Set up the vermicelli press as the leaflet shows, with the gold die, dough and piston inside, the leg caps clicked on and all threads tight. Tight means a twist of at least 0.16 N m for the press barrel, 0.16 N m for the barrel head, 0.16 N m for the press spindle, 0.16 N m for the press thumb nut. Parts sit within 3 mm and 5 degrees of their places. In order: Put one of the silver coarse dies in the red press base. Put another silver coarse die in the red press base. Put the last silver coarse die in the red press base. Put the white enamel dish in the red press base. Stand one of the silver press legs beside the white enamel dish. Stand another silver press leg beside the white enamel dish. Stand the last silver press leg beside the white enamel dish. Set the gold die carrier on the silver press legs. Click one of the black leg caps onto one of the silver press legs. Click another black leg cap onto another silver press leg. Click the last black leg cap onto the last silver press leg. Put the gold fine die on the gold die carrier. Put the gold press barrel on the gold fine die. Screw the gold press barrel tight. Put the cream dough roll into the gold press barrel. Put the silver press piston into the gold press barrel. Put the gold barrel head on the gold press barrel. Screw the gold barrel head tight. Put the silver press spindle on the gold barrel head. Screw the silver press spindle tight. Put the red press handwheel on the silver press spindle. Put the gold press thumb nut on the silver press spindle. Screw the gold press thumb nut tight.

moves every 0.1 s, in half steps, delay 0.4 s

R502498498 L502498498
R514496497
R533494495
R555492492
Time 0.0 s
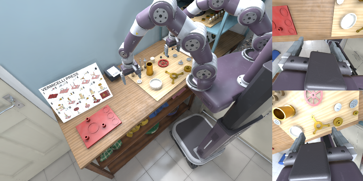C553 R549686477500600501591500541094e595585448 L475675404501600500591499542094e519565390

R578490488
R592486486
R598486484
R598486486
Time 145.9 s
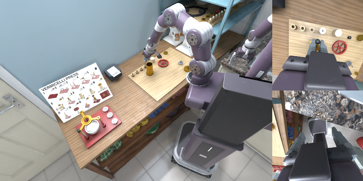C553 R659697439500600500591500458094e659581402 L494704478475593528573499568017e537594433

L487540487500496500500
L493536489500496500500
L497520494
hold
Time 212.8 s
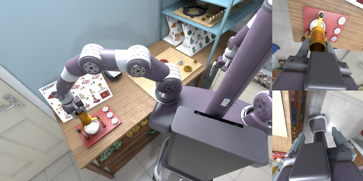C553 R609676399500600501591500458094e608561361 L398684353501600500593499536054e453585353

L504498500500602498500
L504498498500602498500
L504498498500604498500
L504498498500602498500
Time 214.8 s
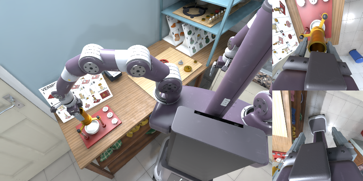C553 R609676399500600501591500458094e608561361 L398685353501600500557499418067e453585353

L502498500498406500500
L502498500498406500500
L502498500500406502500
L502498500500406502500
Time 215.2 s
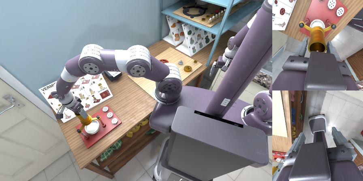C553 R609676399500600501591500458094e608561361 L398685353501600500597499477067e453585353

L502498500500404500500
L500498500500404500500
L500498498500406500500
L502498498500412500500
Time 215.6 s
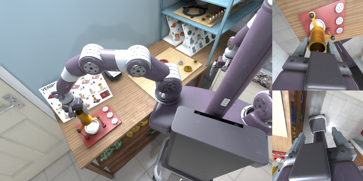C553 R609676399500600501591500458094e608561361 L398685353501600500588499547067e453585353

L502498500500446500500
L502498500500482500500
hold
L502498500500500500475
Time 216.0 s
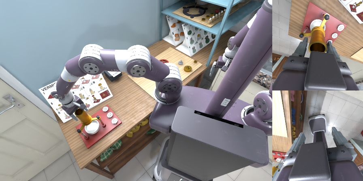C553 R609676399500600501591500458094e608561361 L398685353501600500545500589067e453585353

hold
hold
hold
hold
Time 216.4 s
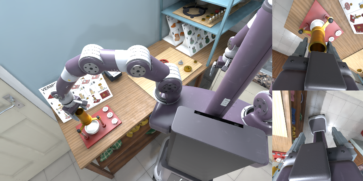C553 R609676399500600501591500458094e608561361 L398685353501600500537500593054e453585353

L502498498
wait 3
L502500500500542500500
L504500500502584500500
L504502500502596500500
L502504500500596500500
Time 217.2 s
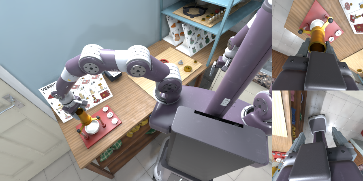C553 R609676399500600500591500458094e608561361 L398685353501600500541500591054e453585353

L502506500500596498500
L504506498500594498500
L504508498500584498500
L504510500500572498500
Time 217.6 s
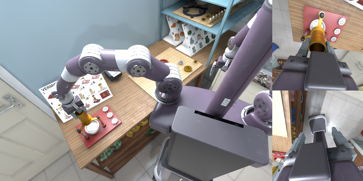C553 R609676399500600501591500458094e608561361 L398685353500600500592500540054e453585353

L504510500500558498500
L504508498500546498500
L504508500500534498500
L504508500500524498500
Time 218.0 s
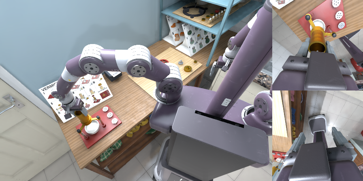C553 R609676399500600501591500458094e608561361 L398685353500600500598500481053e453585353

L506508501500514498500
hold
hold
L504502500500498498500
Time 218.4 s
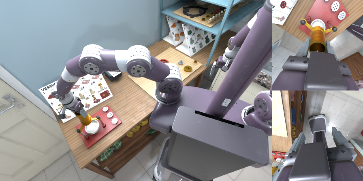C553 R609676399500600501591500458094e608561361 L398685353500600500592500460053e452585353

L504498500500498498514
L504496500500498498511
hold
hold
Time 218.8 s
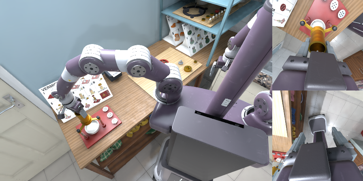C553 R609676399500600501591500458094e608561361 L398685353500600500591500459054e453585353

hold
hold
L502494500
L502482500
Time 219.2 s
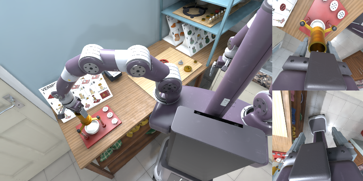C553 R609676399500600501591500458094e608561361 L398685353501600500592499460064e453585353

L502466498
L504454498
L506450503
L512458515500494500500
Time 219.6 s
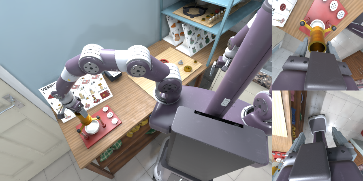C553 R608676399501600500591500458094e608561361 L398682353501600500592499460064e453584353

L523468531500486500500
L537488552500478500500
L549506571500470500503
L554516578500466500500
